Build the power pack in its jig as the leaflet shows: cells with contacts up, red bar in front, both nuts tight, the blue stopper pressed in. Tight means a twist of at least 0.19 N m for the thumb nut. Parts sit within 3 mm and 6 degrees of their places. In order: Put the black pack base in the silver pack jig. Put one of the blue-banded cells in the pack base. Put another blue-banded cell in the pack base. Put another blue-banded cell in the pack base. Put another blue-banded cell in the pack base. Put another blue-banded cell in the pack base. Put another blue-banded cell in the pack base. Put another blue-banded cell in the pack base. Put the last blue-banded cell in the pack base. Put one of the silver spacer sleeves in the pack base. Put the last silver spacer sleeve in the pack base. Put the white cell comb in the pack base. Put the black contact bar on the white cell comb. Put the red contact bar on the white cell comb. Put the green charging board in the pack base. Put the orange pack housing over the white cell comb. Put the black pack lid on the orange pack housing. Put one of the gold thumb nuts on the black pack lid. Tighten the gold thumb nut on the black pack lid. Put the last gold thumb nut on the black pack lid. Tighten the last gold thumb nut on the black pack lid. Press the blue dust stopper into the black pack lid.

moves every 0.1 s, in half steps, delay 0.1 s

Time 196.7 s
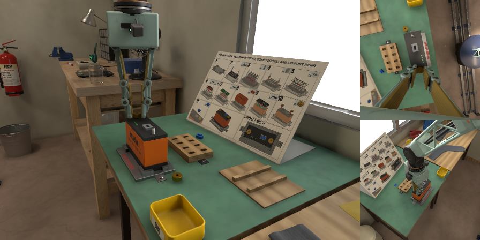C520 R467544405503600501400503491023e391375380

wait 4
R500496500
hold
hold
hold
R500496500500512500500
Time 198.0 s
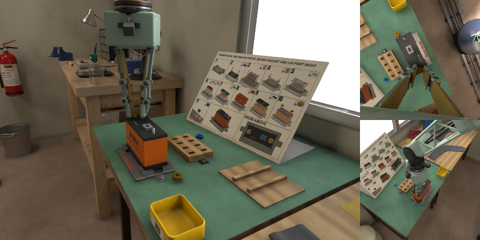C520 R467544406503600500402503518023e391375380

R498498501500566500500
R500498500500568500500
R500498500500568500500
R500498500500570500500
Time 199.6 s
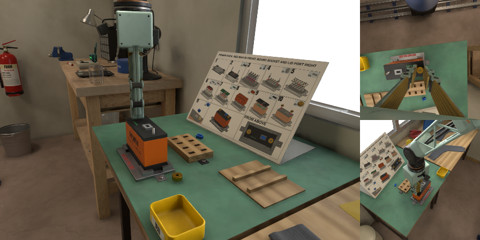C520 R468544408501600497480503598023e391375380

R500498500500538500500
R500498500500550500500
R500498500500560500500
R500498500500566500500
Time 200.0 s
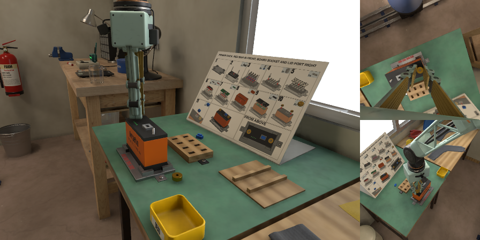C520 R468544408500600497511503599023e391375380

R500498500500568500500
R500498500500570500500
R500498500500570500500
R498498501500568500500
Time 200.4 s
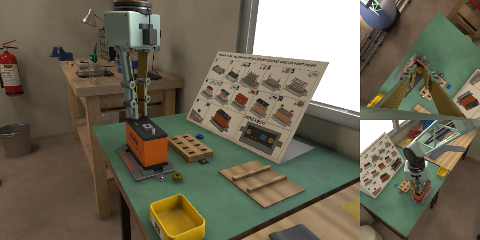C520 R469544408499600497559503581023e391375380

R498498501500564500500
R500496500500556500500
R500496500500544500500
R500498500500530500500
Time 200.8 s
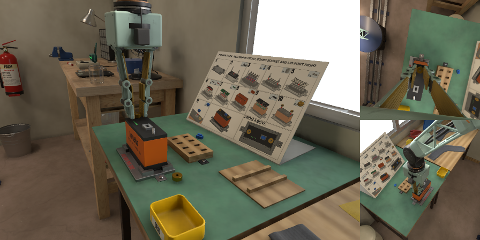C520 R470544407497600498588503548023e391375380

R498498501500516500500
hold
hold
R500496500500512500500
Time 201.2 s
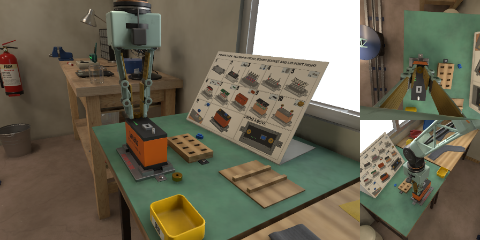C520 R470544407497600498592503538023e391375380

R500498500500526500500
R500498500502540499500
R500498500502550499500
R500496500500560500500
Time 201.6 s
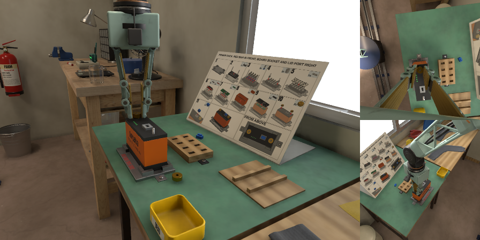C520 R470544407497600499599503517023e391375380

R501496502500566500500
R501496502500568500500
R500496500500568500500
R500496500500570500500
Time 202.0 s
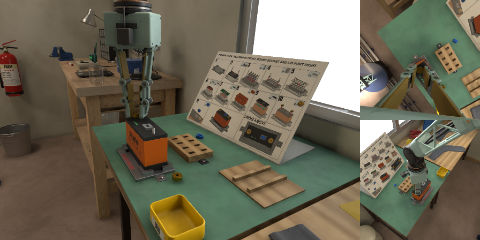C520 R470544406497600500595503468023e391375380

R500498500500568500500
R500498500500562500500
R500498500500556500500
R500498500502544499500
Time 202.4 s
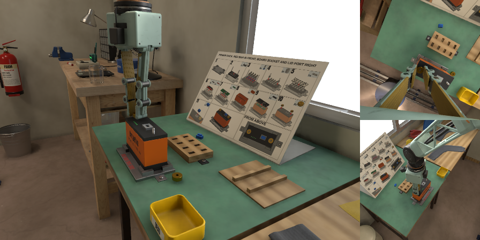C520 R470544405497600501569503428023e391375380

R500496500500532500500
R500496500500516500500
R500498500500506500500
hold
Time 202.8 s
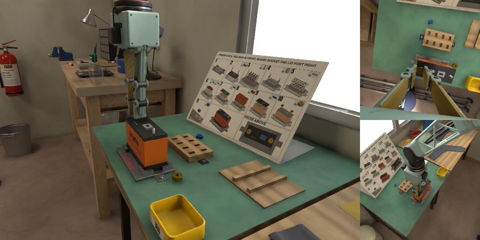C520 R470544405497600502554503416023e391375380

hold
R500498500500500500515
R500498500500500500510
hold
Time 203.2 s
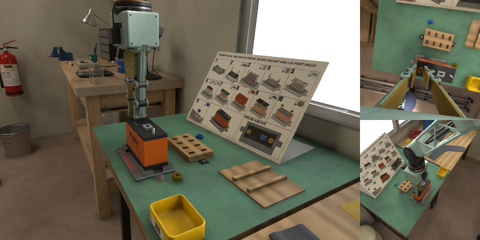C520 R470544405498600502553503415029e391375380

hold
hold
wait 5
R500502500
hold
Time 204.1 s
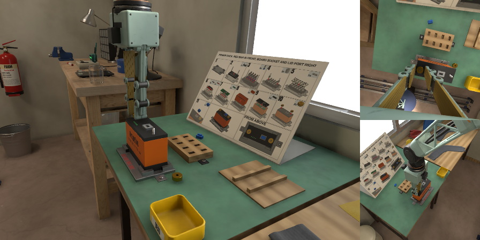C520 R470544405498600502553503415034e391375380

hold
hold
R500500500500484500500
R500500500500468500500
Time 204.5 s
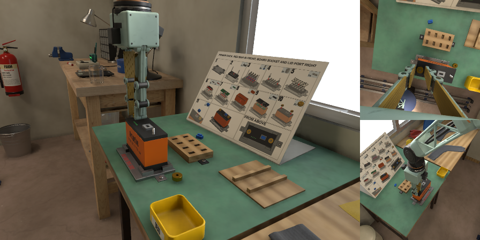C520 R470544405498600502554503416033e391375380

R500500500500450500500
R500500500500436500500
R500500500500426500500
R500500500500420500500
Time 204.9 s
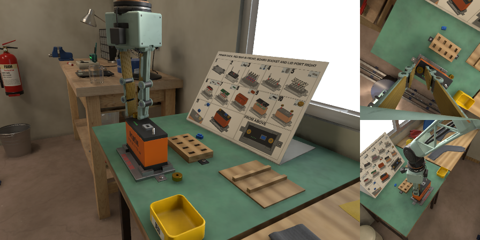C520 R470544405497600501583503444033e391375380

R500500500500418500500
R500500500500416500500
R500500500500418500500
R498500501500418500500
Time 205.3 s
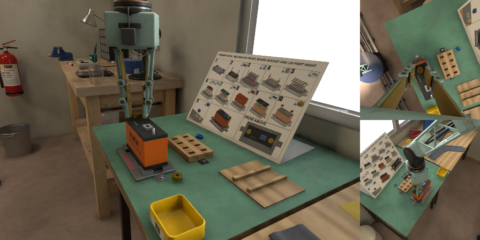C520 R470544406497600499600503503033e391375380

R498500501500418500500
R500500500500416500500
R500500500500416500500
R500500500500418500500
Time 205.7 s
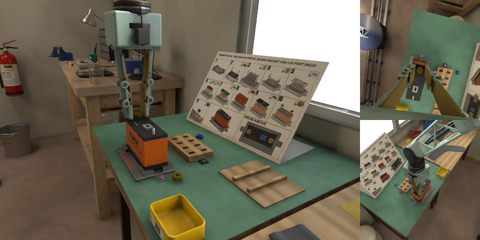C520 R469544407498600498580503560033e391375380

R500500500500418500500
R500500500500418500500
R500500500500418500500
R500500500500416500500
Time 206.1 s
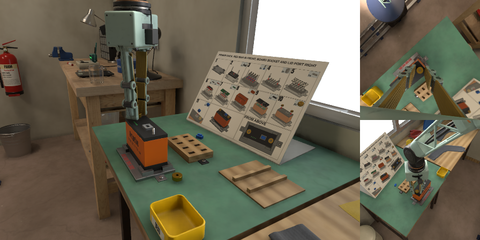C520 R468544408500600497530503595033e391375380

R500500500500418500500
R500500500500418500500
R500500500500418500500
R500500500500416500500
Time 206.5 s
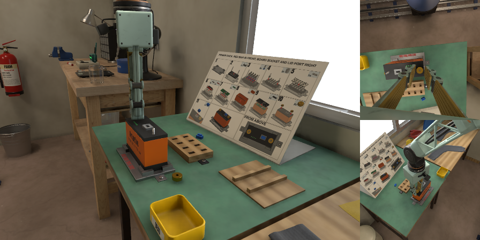C520 R467544408502600498469503595033e391375380

R500500500500418500500
R502500499500418500500
R502500499500418500500
R500500500500418500500
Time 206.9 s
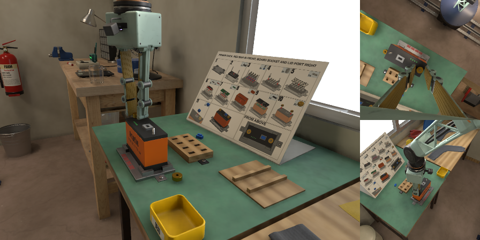C520 R467544407503600499420503560033e391375380

R500498500499418498500
R500498500499418498500
R498500501500416500500
R500502500500416500500
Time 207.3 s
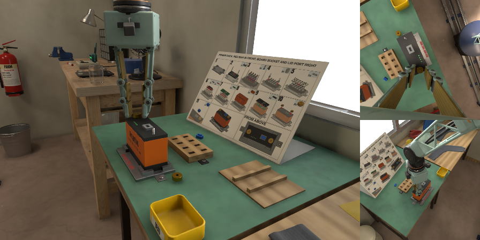C520 R467544406503600501400503502033e391375380

R500500500500418500500
R500500500500418500500
R500500500500418500500
R500500500500418500500
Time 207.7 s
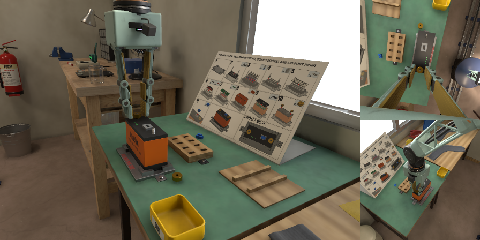C520 R467544405502600502417503444033e391375380

R500500500500418500500
R500500500500418500500
R500500500500420500500
R500500500500424500500
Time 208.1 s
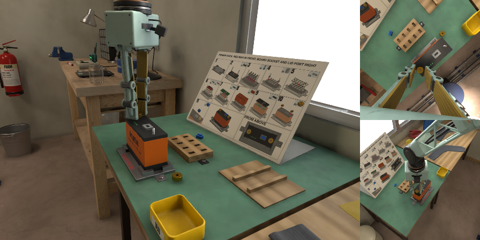C520 R468544404500600503465503406033e391375380

R500500500500440500500
R500502500500462500500
R500502500500482500500
R500502500500494500500
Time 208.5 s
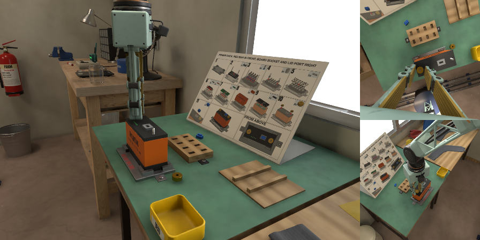C520 R469544404499600503503503400033e391375380

hold
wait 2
R500500500500500500485
hold
hold
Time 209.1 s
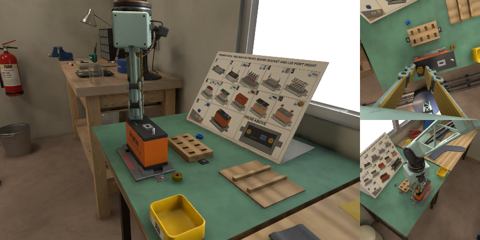C520 R469544404499600503504503400033e391375380

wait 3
R500500500500500500494
hold
hold
R500500500500512500500
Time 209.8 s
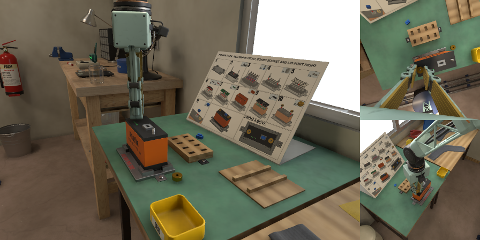C520 R469544404499600503504503400023e391375380

R500500500500528500500
R502500499500544500500
R502500499500558500500
R502500499500568500500
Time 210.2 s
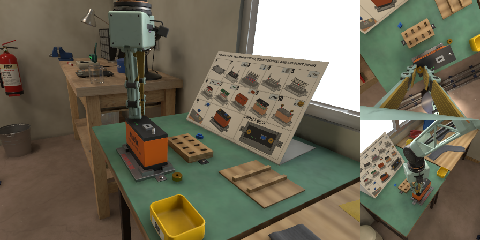C520 R468544404500600503480503402023e391375380

R500500500500574500500
R500500500500576500500
R500500500500578500500
R500500500500578500500
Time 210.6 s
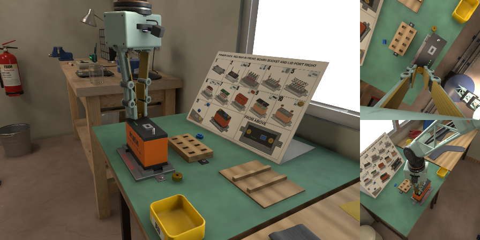C520 R467544405501600503431503427023e391375380

R500500500500576500500
R500500500500570500500
R499500498500564500500
R499500498500550500500
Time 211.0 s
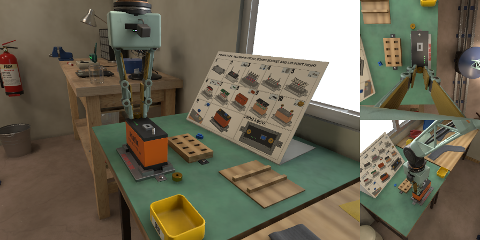C520 R467544405503600502404503474023e391375380

R499500498500536500500
R502500499500518500500
R502500499500506500500
hold
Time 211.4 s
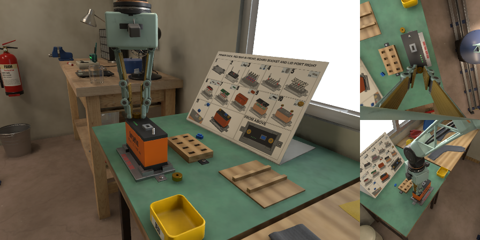C520 R467544405503600501400503496023e391375380

hold
R500498500500512500500
R500498500500524500500
R500498500500538500500
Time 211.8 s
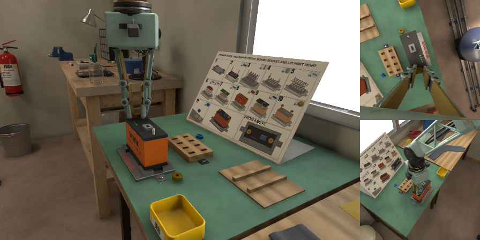C520 R467544406503600501400503502023e391375380

R500498500500550500500
R500498500500560500500
R500498500500566500500
R500498500500568500500
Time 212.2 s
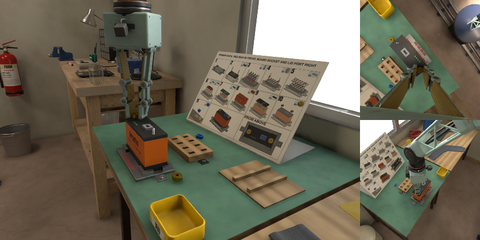C520 R467544406503600500408503540023e391375380

R500498500500568500500
R500498500500570500500
R500498500500568500500
R500498500500564500500
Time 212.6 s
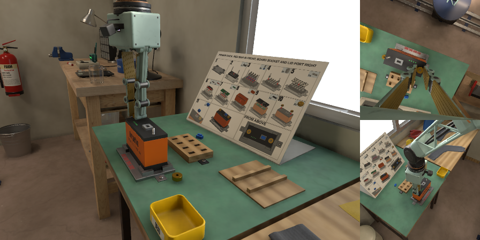C520 R467544407503600498440503580023e391375380

R500498500500556500500
R500500500500544500500
R500500500500530500500
R500500500500516500500
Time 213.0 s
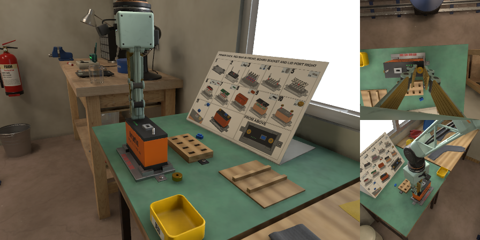C520 R467544407502600497474503597023e391375380

hold
hold
R500500500500512500500
R500500500500524500500
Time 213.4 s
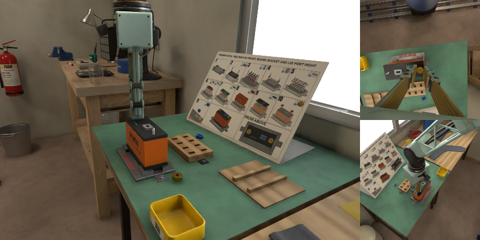C520 R468544407502600497479503598023e391375380

R500500500500538500500
R500500500500550500500
R500498500500560500500
R500498500500566500500
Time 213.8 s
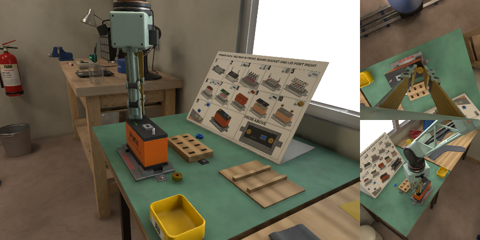C520 R468544408501600497511503599023e391375380

R500498500500570500500
R500500500500570500500
R500500500500568500500
R500500500500568500500
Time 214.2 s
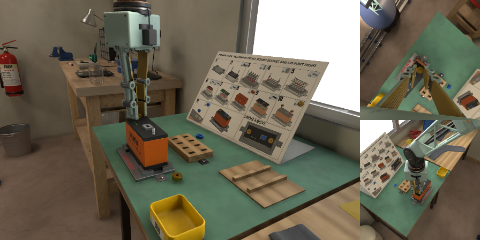C520 R469544408499600497559503581023e391375380

R500500500500564500500
R500500500500556500500
R500500500500544500500
R500498500500532500500
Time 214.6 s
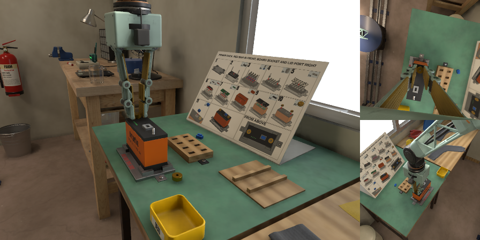C520 R470545407498600498588503548023e391375380

R500498500500516500500
hold
hold
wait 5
R500496500500512500500
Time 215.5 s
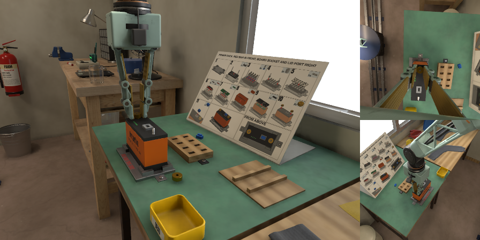C520 R470545407498600498592503538023e391375380

R500496500500526500500
R500498500500540500500
R498498501500550500500
R498498501500560500500
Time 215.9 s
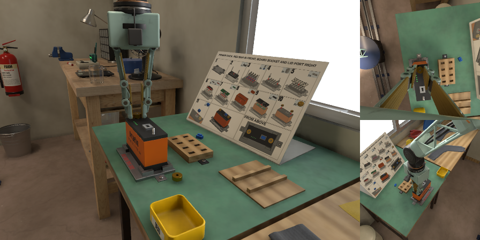C520 R470544407497600499599503517023e391375380

R500496500500566500500
R500498500502568499500
R500498500502568499500
R500498500500568500500
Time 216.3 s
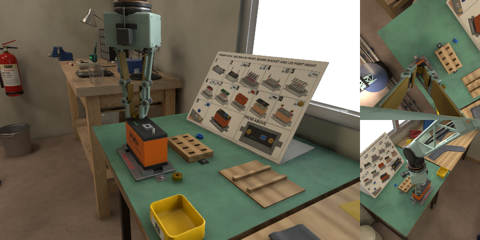C520 R470544406497600500595503468023e391375380

R501496502500568500500
R500496500500564500500
R500496500500556500500
R500498500500544500500
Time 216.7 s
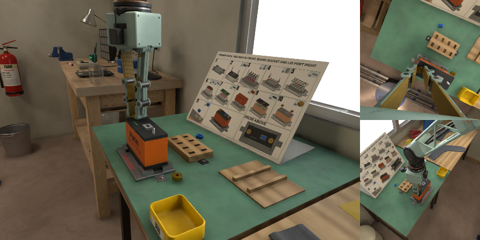C520 R470544405497600502569503427023e391375380

R500498500500532500500
R500498500500516500500
hold
hold
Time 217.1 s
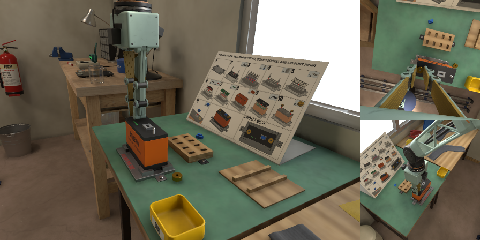C520 R470544405497600502553503416023e391375380

R500498500500500500514
R500498500500500500511
hold
hold
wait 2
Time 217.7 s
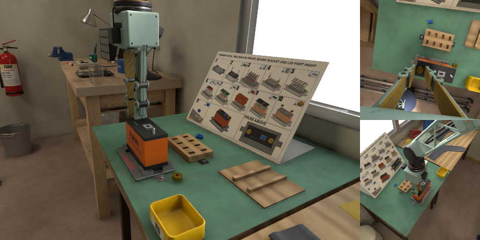C520 R470544405498600502553503416034e391375380

hold
hold
R500502500
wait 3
R500500500500486500500
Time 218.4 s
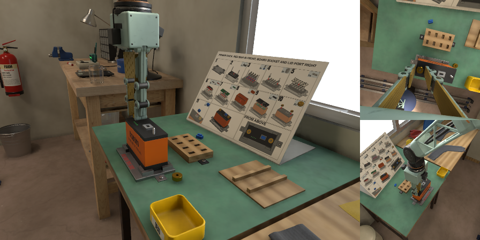C520 R470544405497600502553503416034e391375380

R500500500500468500500
R500500500500450500500
R500500500500436500500
R500500500500424500500
